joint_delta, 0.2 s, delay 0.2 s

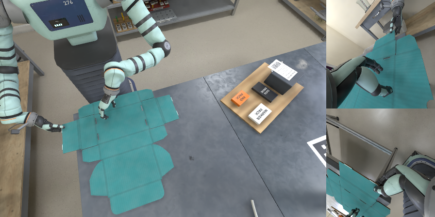R joints 6 31 -4 104 99 -80 140, 442 -183 762, 36 93 0, 1 0 -100, 0, tips 13 33 104, 17 43 105, 3 43 106. L joints 39 33 -43 116 61 -85 39, 439 41 789, 0 0 -100, -65 76 0, 48, tips 12 -9 104, 17 -69 105, 3 -70 105. Torso joints 205. Base. Camera 868 176 1483, -46 14 -88, 31 95 -2

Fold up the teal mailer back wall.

R468520519512531498478500t502515494i500492497m501493497 L500500500500500500500501t500500500i500500500m500500500 B500500500
